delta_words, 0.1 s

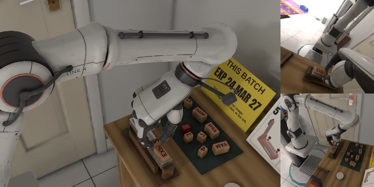R 41 674 501, 0 100 0, -94 0 -34, 6, tips 19 47 176, 22 84 177, 9 64 89, -15 61 79, -31 59 72. Base. Camera 1528, 0 71 71, 100 0 0

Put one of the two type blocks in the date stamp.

R down 4 tipaway 0 close 6t502514496i502487496m500500500r500500500l501500500 B500500500
